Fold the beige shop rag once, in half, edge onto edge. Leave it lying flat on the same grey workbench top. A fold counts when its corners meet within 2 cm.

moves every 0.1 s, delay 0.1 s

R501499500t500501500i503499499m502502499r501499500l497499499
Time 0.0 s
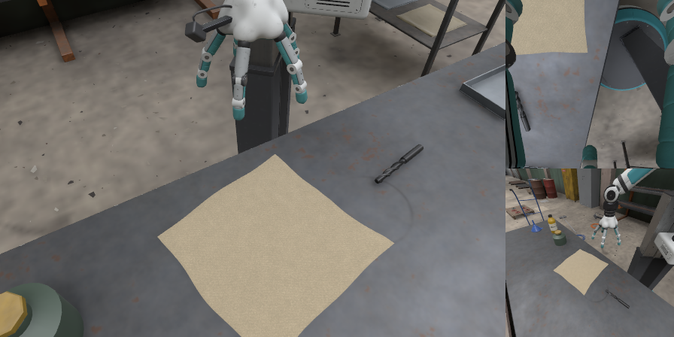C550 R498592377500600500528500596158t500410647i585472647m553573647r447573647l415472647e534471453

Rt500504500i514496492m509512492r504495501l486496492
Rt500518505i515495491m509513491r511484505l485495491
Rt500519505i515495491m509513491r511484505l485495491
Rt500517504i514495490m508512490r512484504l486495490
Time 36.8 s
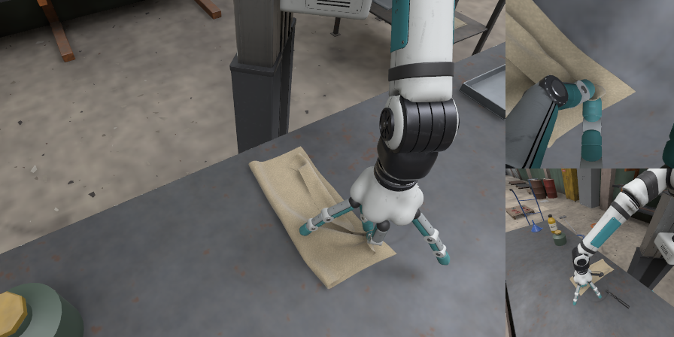C550 R548640330500600500537500407072t500494645i611464630m569595630r497508646l389464630e546506402

hold
hold
hold
Rt500493501r493505501
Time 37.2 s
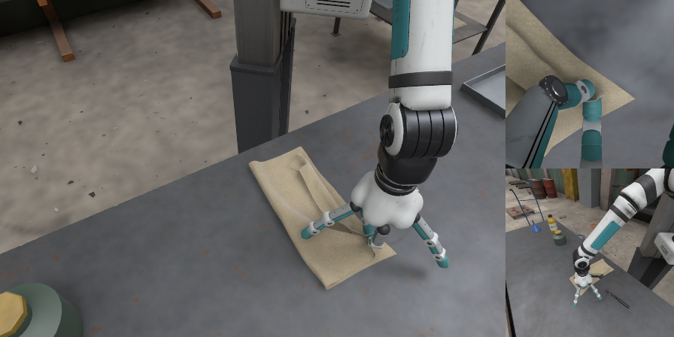C550 R549642330500600500537500407072t500494645i611464630m569595630r497508646l389464630e546507402

Rt500489500
Rt500489499r494505500
Rt500488499r496506500
Rt500484501
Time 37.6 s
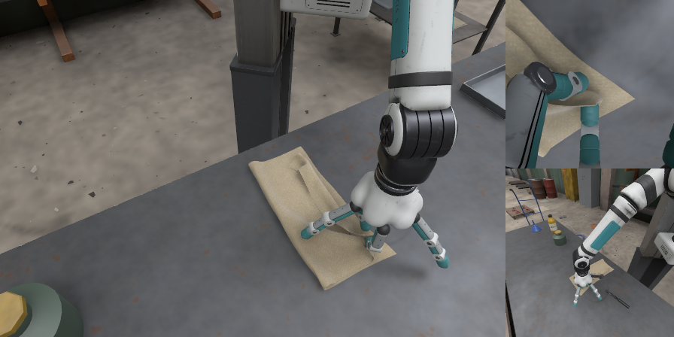C550 R549642330500600500537500407084t500483645i611464630m569595630r491513646l389464630e546507402

Rt500484502
hold
hold
hold
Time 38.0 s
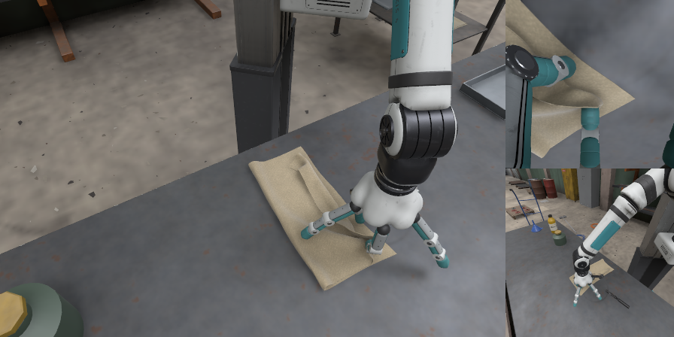C550 R549642330500600500537500407099t500465647i611464630m569595630r489517646l389464630e546507402

hold
R500490501
R500481501500497500500
R499479500500482500500
R497483497500466500500
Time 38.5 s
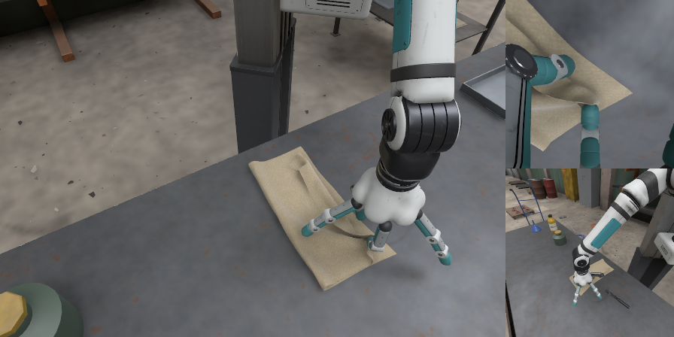C550 R549638330500600500538500408099t500465647i611464630m569595630r488517646l389464630e546504404

R495487495500456500500
R493491493500451500500
R493493493500449500500
R492493492500449500500
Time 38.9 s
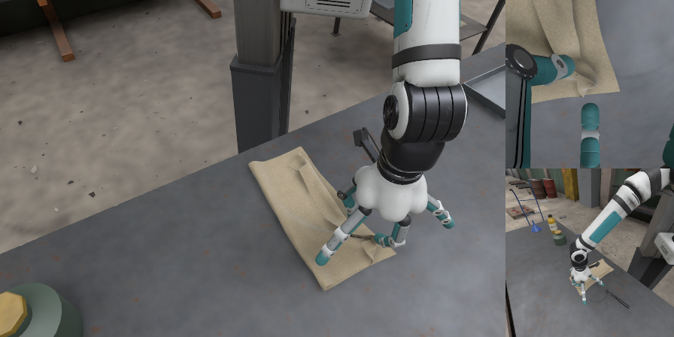C550 R547632328500600500584500446099t500465647i611464630m569595630r489517646l389464630e545503405

R492493492499453500500
R493495493500459500500
R495497495500472500500
R498498499500488500500
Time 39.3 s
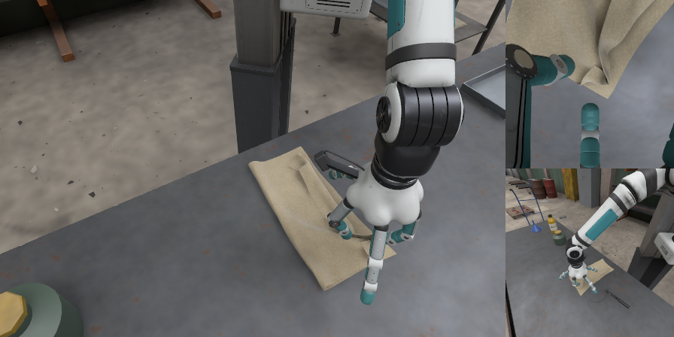C550 R544630324500600500599499513099t500465647i611464630m569595630r489517646l389464630e544504404

R500499501
hold
hold
R507506506499500500500
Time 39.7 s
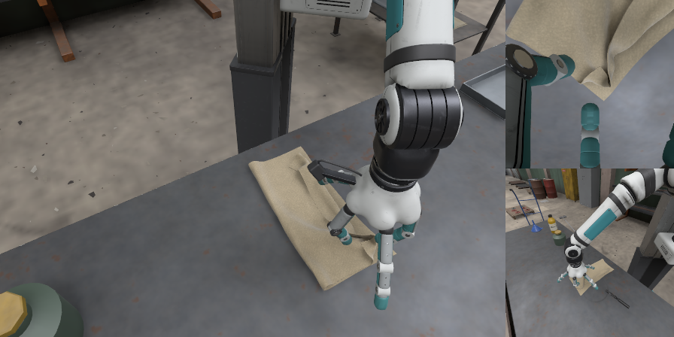C550 R543630323500600500597499523099t500465647i611464630m569595630r489517646l389464630e543504404

R519518514
R521526515500500501500
R512528509500500501500
R504520503
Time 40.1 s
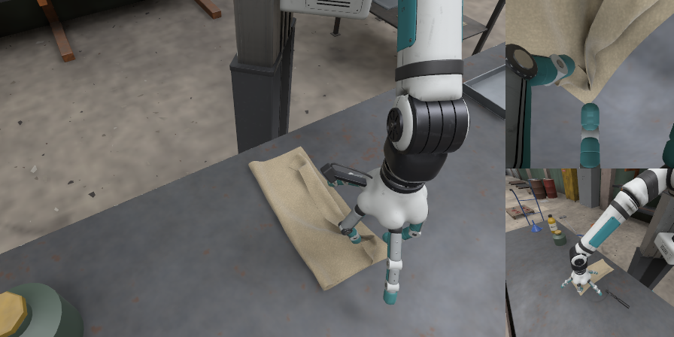C550 R550638328500600500597500524099t500465647i611464630m569595630r489517646l389464630e546505403

R500509502
hold
hold
R501498500
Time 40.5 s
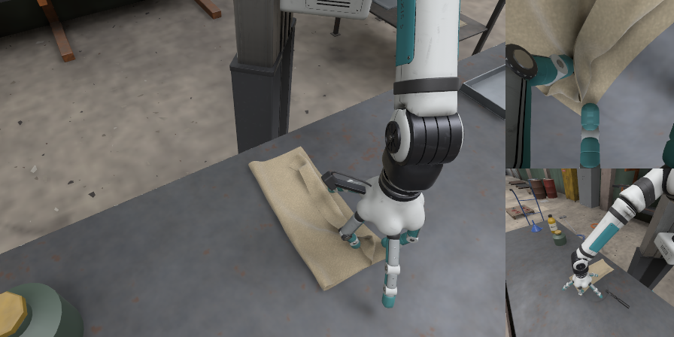C550 R550642328500600500597500524099t500465647i611464630m569595630r489517646l389464630e547508401

R510498500
R519498499
R524499498
R524499497
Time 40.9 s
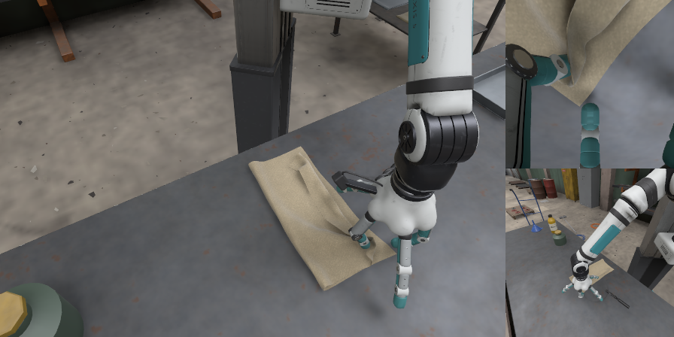C550 R555642327500600500597500524099t500465647i611464630m569595630r489517646l389464630e549508401

R523500497
R521499497
R514499498
hold
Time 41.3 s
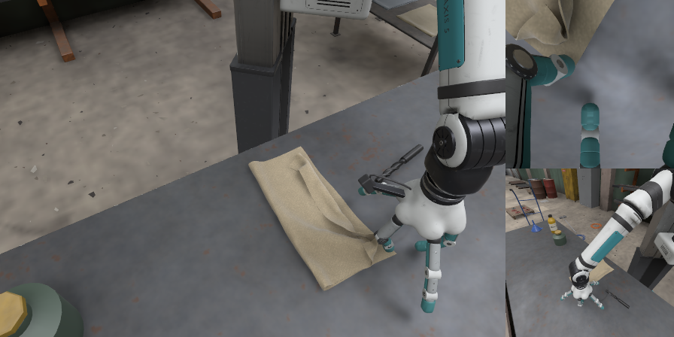C550 R565642326499600500597501524099t500465647i611464630m569595630r489517646l389464630e555510400

hold
hold
hold
R500489501
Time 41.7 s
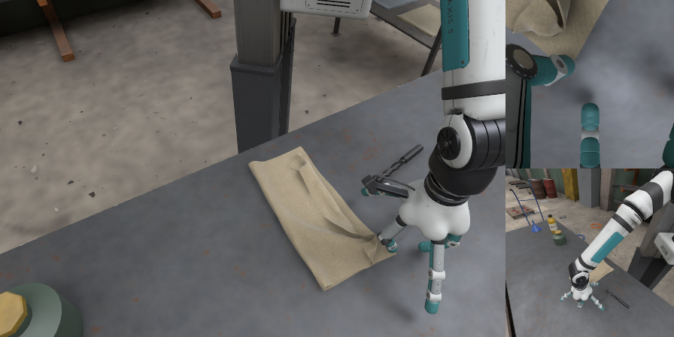C550 R565642326500600500597500524099t500465647i611464630m569595630r489517646l389464630e555510400

R500479501499503500500
R495476502499519500500
R489480504500536499500
R482485504500548499500
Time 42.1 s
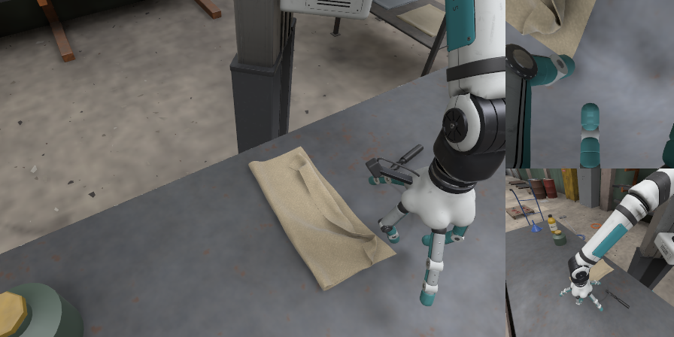C550 R564635326500600499600500505099t500465647i611464630m569595630r489517646l389464630e554506403

R477489504500553500500
R475494505501555500500
R475497505500556500500
R476501506500556500500
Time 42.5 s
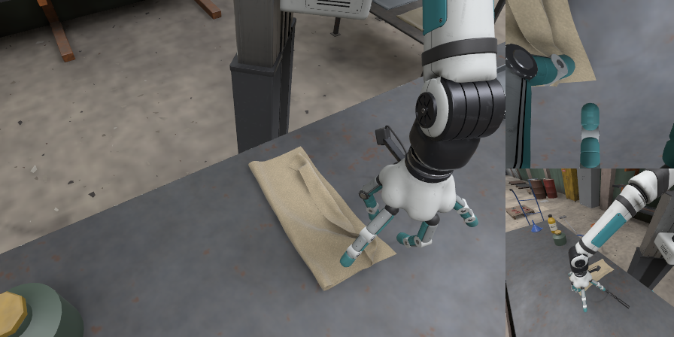C550 R554631327500600500573500432099t500465647i611464630m569595630r489517646l389464630e550502405

R477504506500555500500
R481505505500548500500
R485504504500537500500
R492502502500521500500
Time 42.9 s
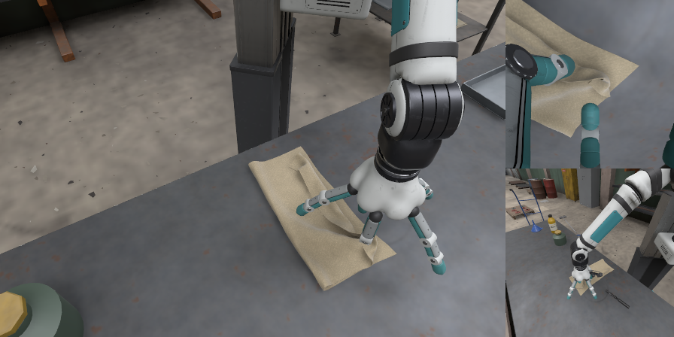C550 R545633329500600500507500400099t500465647i611464630m569595630r489517646l389464630e545502405

hold
R500499501500501500500
hold
R500500501
R500507501
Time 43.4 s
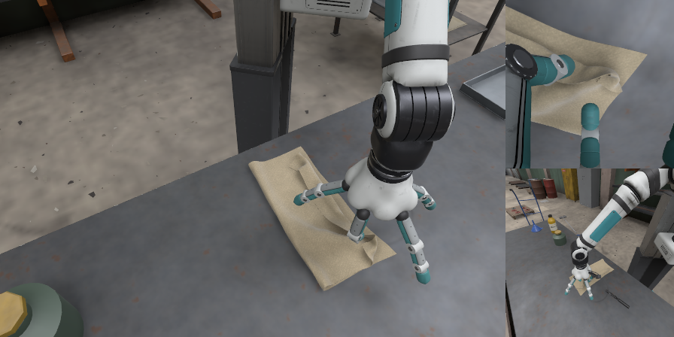C550 R544633329500600500494500400099t500465647i611464630m569595630r489517646l389464630e544502405

R500515501
R500519501
R499517501
R499510501
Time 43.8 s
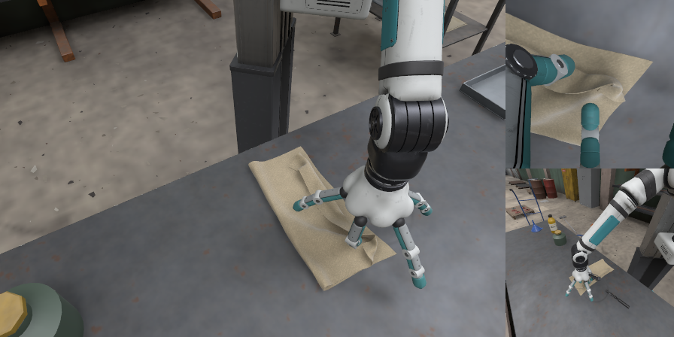C550 R544639329500600500494500400099t500465647i611464630m569595630r489517646l389464630e544505403

hold
hold
hold
Rt500511503r504493500
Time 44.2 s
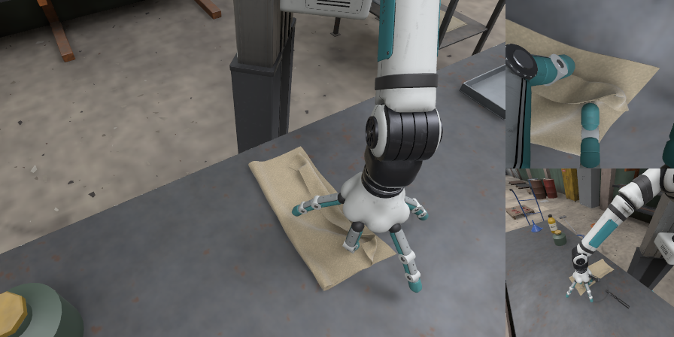C550 R544642329500600500494500400099t500465647i611464630m569595630r489517646l389464630e544507402

Rt500512503
Rt500512502r504493500
Rt500518497r506492498
Rt500521493r506493497
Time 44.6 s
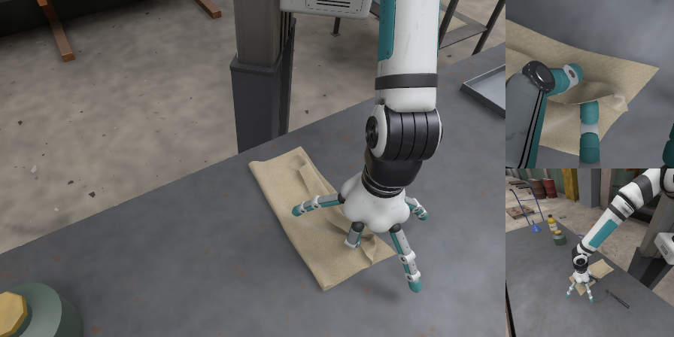C550 R544642329500600500494500400085t500479650i611464630m569595630r492510647l389464630e544507402

Rt500517493
hold
hold
hold
R500497501r501495498
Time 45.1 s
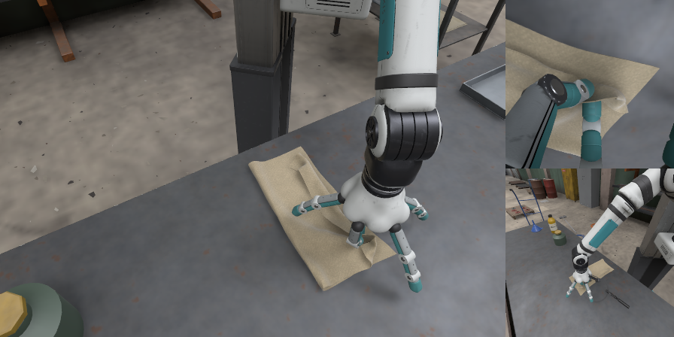C550 R544642329500600500494500400073t500493645i611464630m569595630r496508646l389464630e544507402

R500495501500501500500
R500493502500505500500
R501492503500509500500
R502491504499514500500
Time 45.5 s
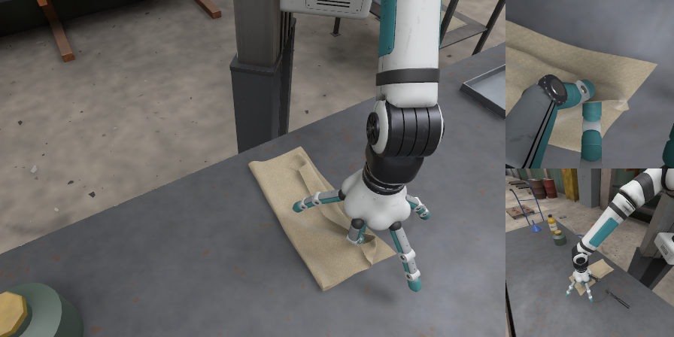C550 R544640330500600500489500401073t500494645i611464630m569595630r496509646l389464630e544506402

R502490504499517500500
R501490506500518500500
R501491506500519500500
R502491506500519500500
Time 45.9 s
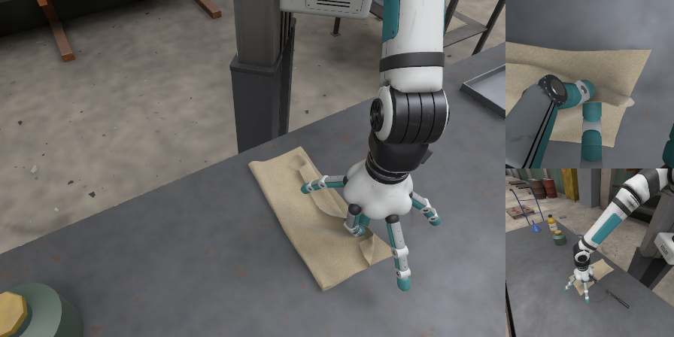C550 R544636331500600500465500406073t500494645i611464630m569595630r496509647l389464630e544503405

R502491506500518499500
R501490506500518499500
R500490505500518500500
R500492505500516500500
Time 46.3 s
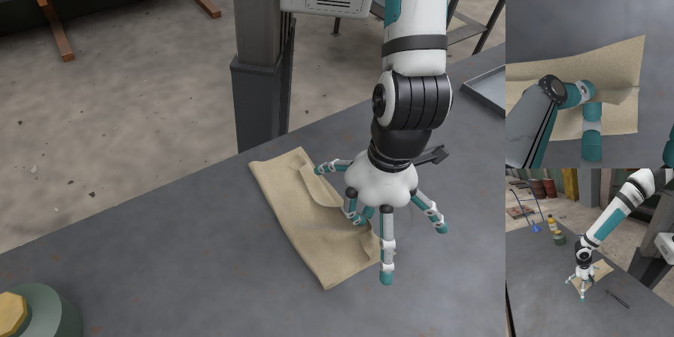C550 R545632333500600500440500420073t500494645i611464630m569595630r496509647l389464630e544499407

R500493504500512500500
R500496502500507500500
hold
hold
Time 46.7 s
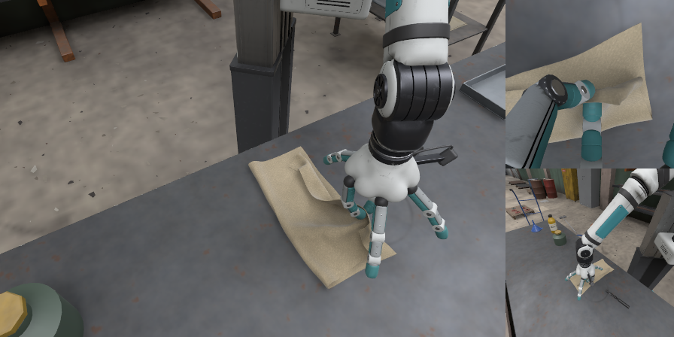C550 R545630334500600499429500430073t500494645i611464630m569595630r496509647l389464630e545498409

hold
hold
hold
hold
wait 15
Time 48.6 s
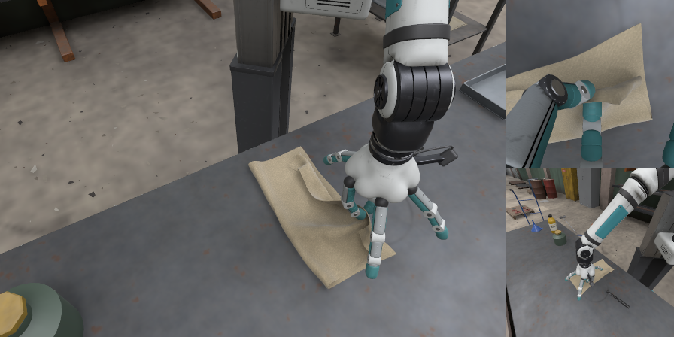C550 R545630334500600500429500430073t500494645i611464630m569595630r496509647l389464630e545498409

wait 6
R504511502
R508523503
R510528503
R509526502500500500500
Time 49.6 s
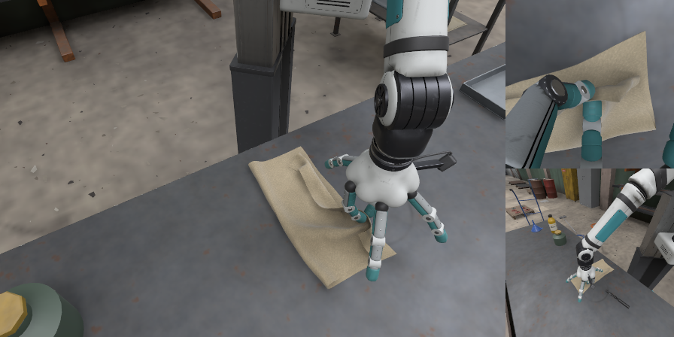C550 R547637335500600500429500430073t500494645i611464630m569595630r496509647l389464630e546502405

R506516501
hold
R500499502500500500500
R499499502
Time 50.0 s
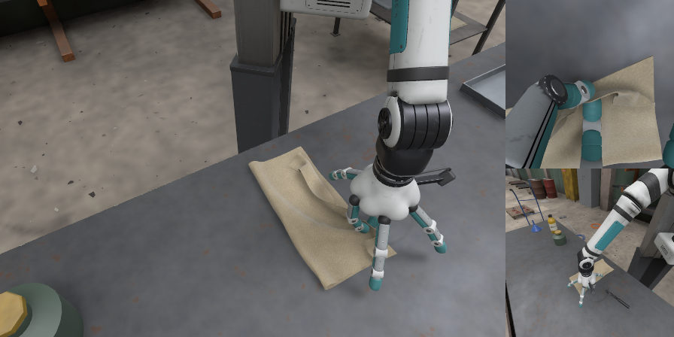C550 R549643335500600500429500430073t500494645i611464630m569595630r496509647l389464630e547504403

hold
hold
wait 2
Rt500497500r498499500
Rt500489499
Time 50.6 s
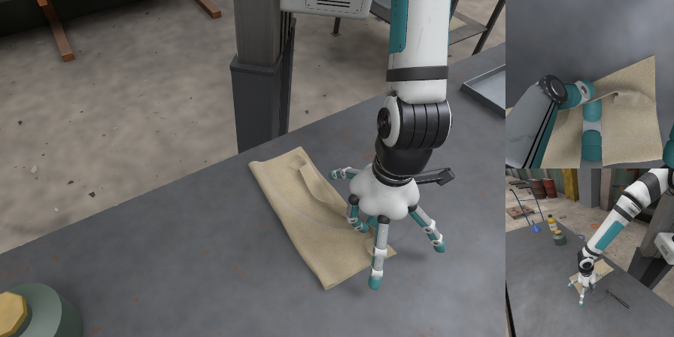C550 R549643335500600500429500430073t500494645i611464630m569595630r496509647l389464630e547505403

hold
Rt500488499
Rt500483502
Rt500481503
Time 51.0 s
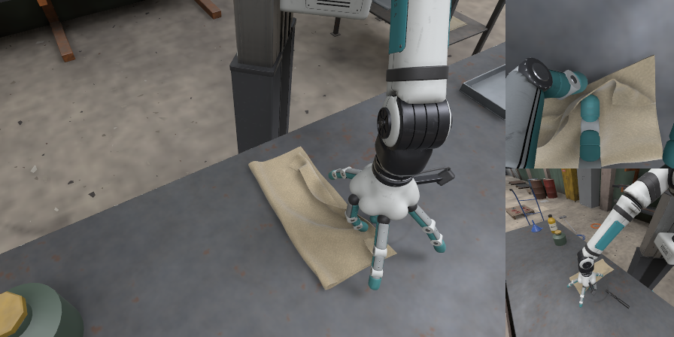C550 R549643335500600500429500430082t500480644i611464630m569595630r495508647l389464630e547504403

Rt500484502
Rt500491501
hold
hold
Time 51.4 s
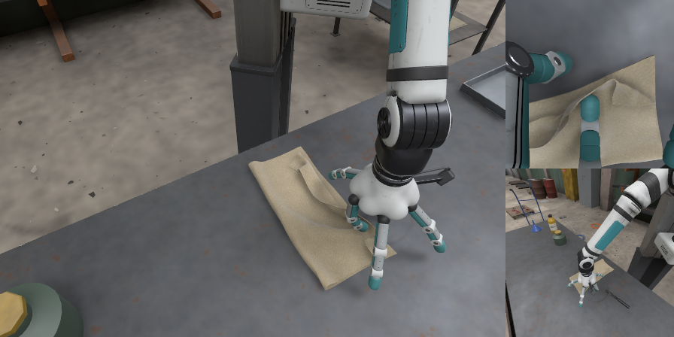C550 R549643335500600500429500430094t500462647i611464630m569595630r495508647l389464630e547504403

R499498496
R499497491
R501499487
R504500486
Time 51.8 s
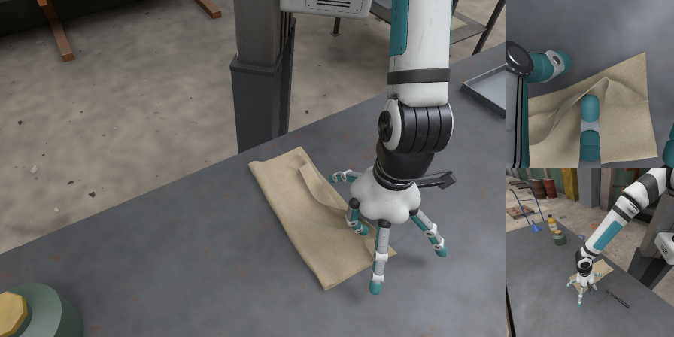C550 R549642332500600500429500430095t500461647i611464630m569595630r495508647l389464630e547505403

R509500487
R513499491
R514499494
R512499496
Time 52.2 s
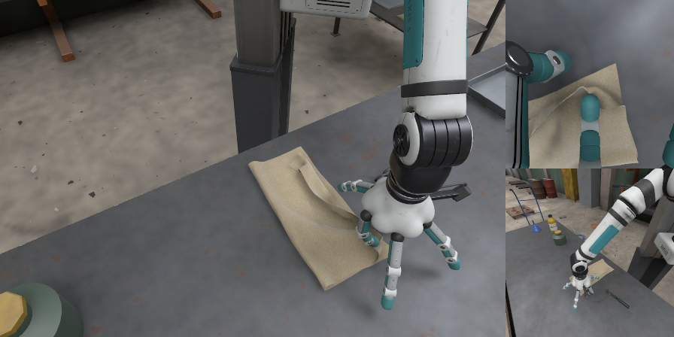C550 R553643327500600500429500430095t500461647i611464630m569595630r495508647l389464630e548509400

R506499498
hold
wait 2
R500499501
hold
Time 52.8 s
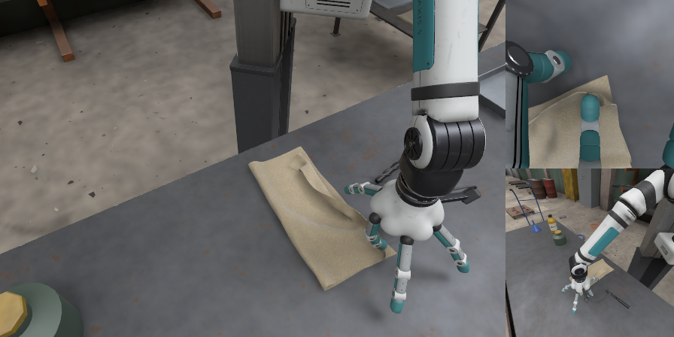C550 R556643326500600500429500430095t500461647i611464630m569595630r495508647l389464630e550510400

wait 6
R505499498
R511500496
R514500495499500500500
R514499494
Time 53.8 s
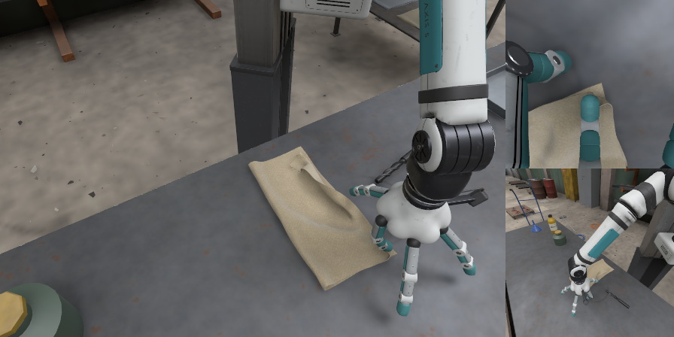C550 R559643325500600500429500430095t500461647i611464630m569595630r494508647l389464630e551511399

R513499495
R512499496
R508498497
hold
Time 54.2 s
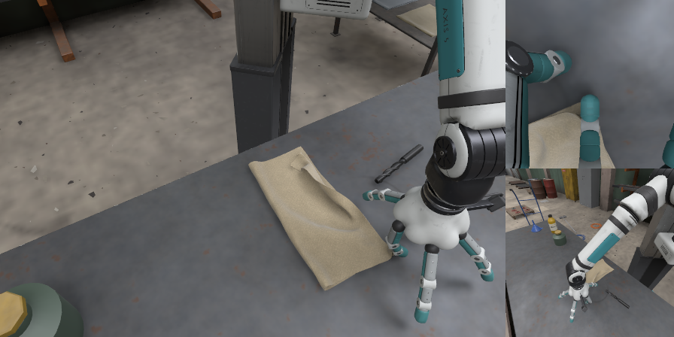C550 R564643322500600500429500430095t500461647i611464630m569595630r494508647l389464630e554513399

R499499501
hold
hold
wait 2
R499485501
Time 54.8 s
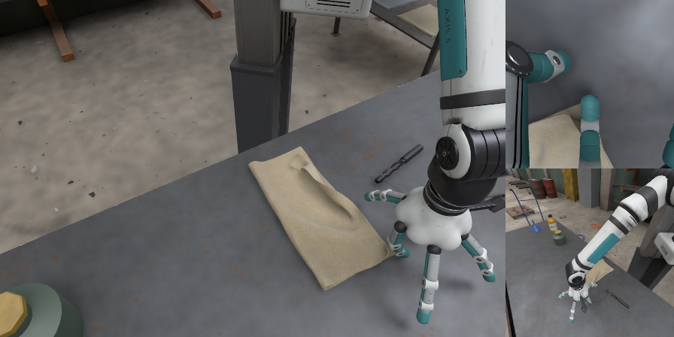C550 R564643322500600500429500430095t500461647i611464630m569595630r494508647l389464630e554513399

R497472503
R487465512
R478469519
R483480514
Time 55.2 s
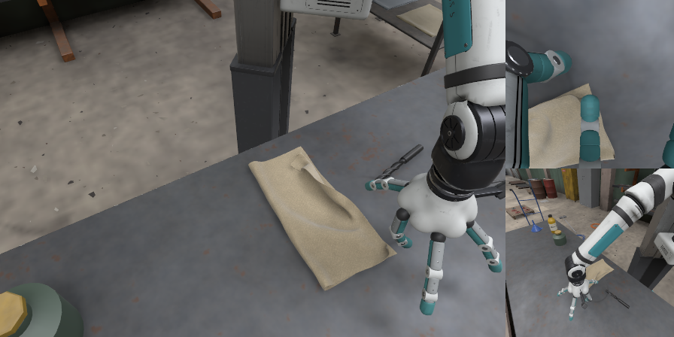C550 R562634324500600499429499430095t500461647i611464630m569595630r494508647l389464630e553506403

R493493506
R500500501501500500500
hold
R498501500
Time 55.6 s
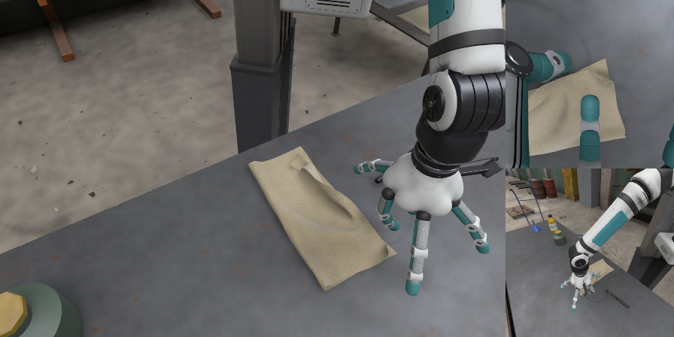C550 R558629327500600500429500430095t500461647i611464630m569595630r494508647l389464630e550501406

R486512494
R476525488
R481531490
R492528496500500500500
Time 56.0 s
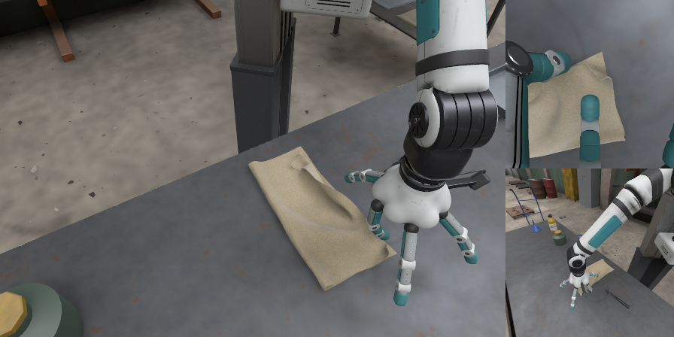C550 R551636324500600500429500430095t500461647i611464630m569595630r494508647l389464630e547509400

R498516501
R500505502
R500499501
hold
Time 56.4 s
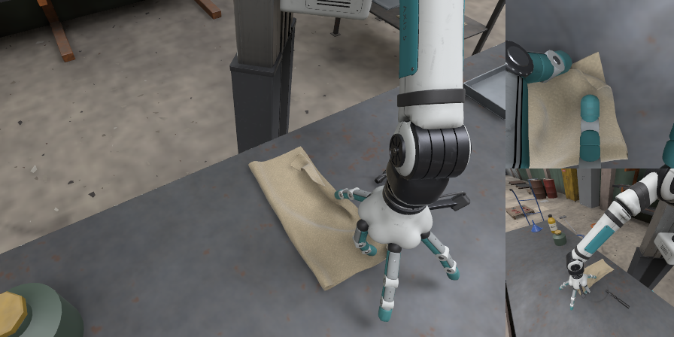C550 R550643323500600500429500430095t500461647i611464630m569595630r494508647l389464630e547512399

R500499501
R505499501
R511499501
R515499501
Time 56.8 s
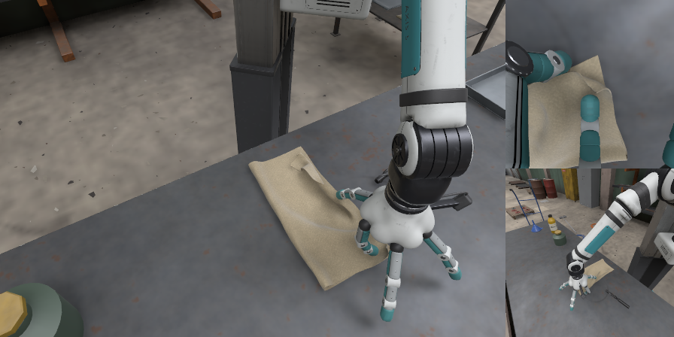C550 R552643323500600500429500430095t500461647i611464630m569595630r494508647l389464630e548512399

R518500501
R520500500
R520499500
R518495500
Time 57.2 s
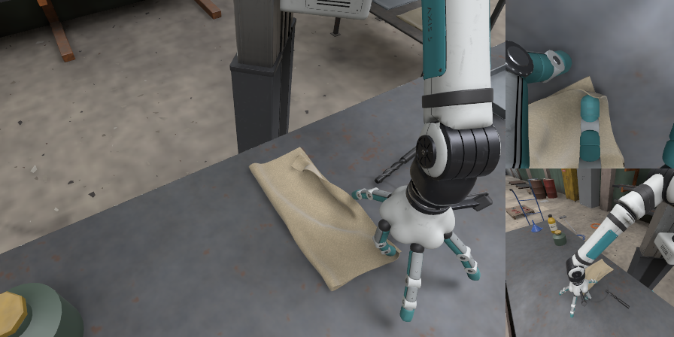C550 R560643323500600500429500430095t500461647i611464630m569595630r494508647l389464630e551512399

R514490502
R504477506
R493466512
R485467515
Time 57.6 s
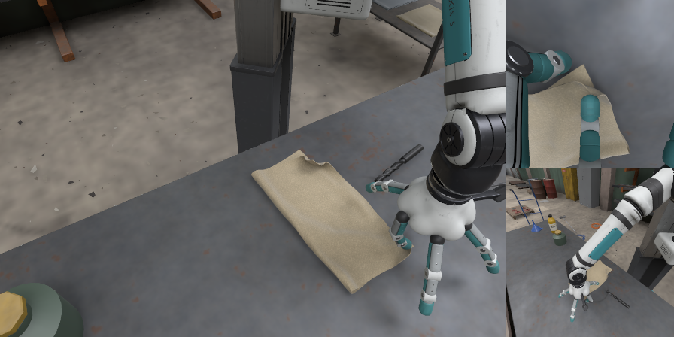C550 R564636324500600500429500430095t500461647i611464630m569595630r494508647l389464630e554509401

R483477515
R489488509
R496496504
hold
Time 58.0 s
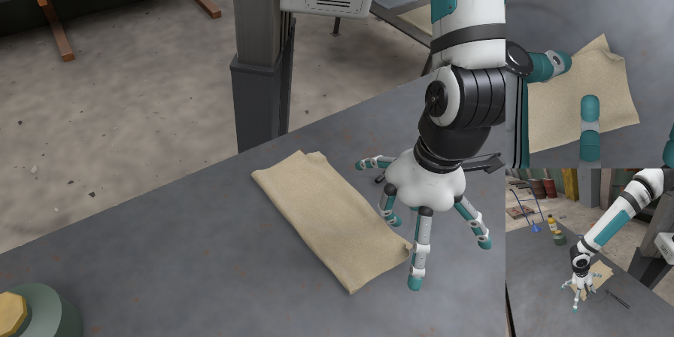C550 R558628329500600500429500430095t500461647i611464630m569595630r494508647l389464630e551500407

R500499501
hold
hold
hold
R493496517500492500500
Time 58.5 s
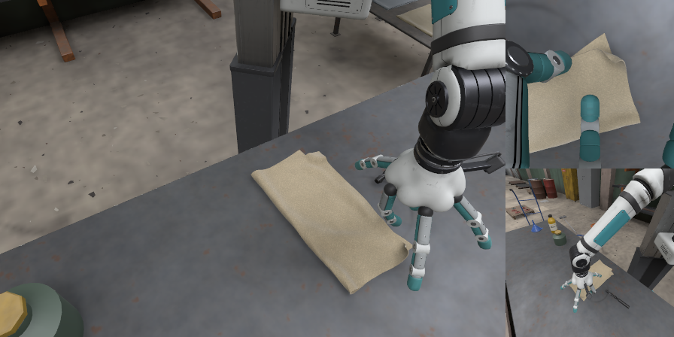C550 R558628329500600500429500430095t500461647i611464630m569595630r494508647l389464630e551500407

R485492535500484500500
R479489550500478500500
R476490558500475500500
R473493561500473500500
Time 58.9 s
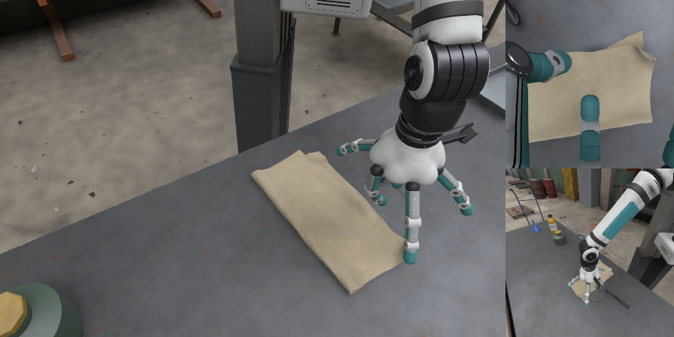C550 R553626341500600500444500417095t500461647i611464630m569595630r494508647l389464630e548492415

R472497560500472500500
R471503559501472501500
R471506558501473501500
R475507550501477500500
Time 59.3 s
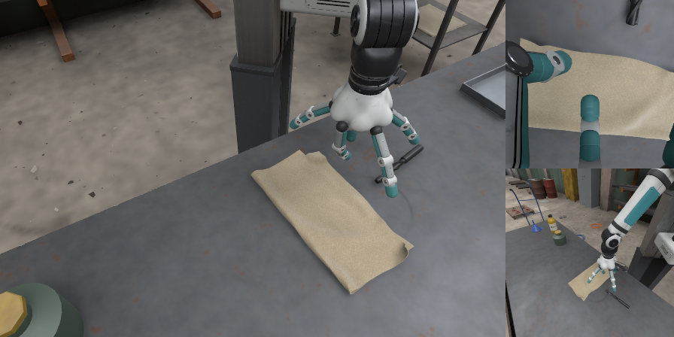C550 R541625367500600499483499401095t500461647i611464630m569595630r494508647l389464630e543481429

R480507540500482500500
R488505522500490501500
R496501507
hold
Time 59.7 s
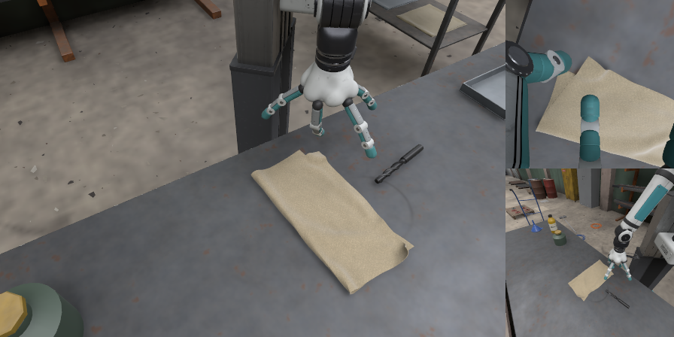C550 R532627384500600499510499400095t500461647i611464630m569595630r494508647l389464630e539477436

R501500500501500500500
hold
hold
hold
